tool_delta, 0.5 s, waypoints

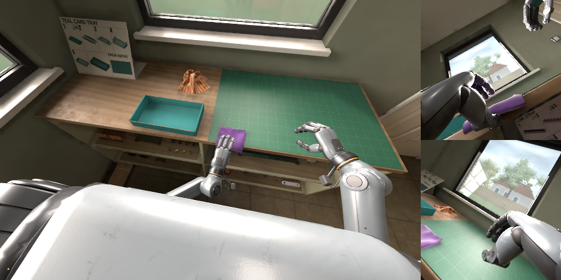R 341 456 277, -23 78 58, -8 -61 79, 27, tips 17 25 123, 25 68 125, 6 68 124, -15 69 121. L 94 601 322, 35 38 86, -6 92 -39, 47, tips 17 -15 124, 26 -78 125, 6 -78 125, -15 -79 121. Base. Head 10 60. Camera 1417, 0 87 50, 100 0 0

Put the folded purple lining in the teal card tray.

R500500500500501499501t500500500i500500500m500500499r500500500 L501488494500500500499t500500501i500500500r500500500 B500500499 E499500
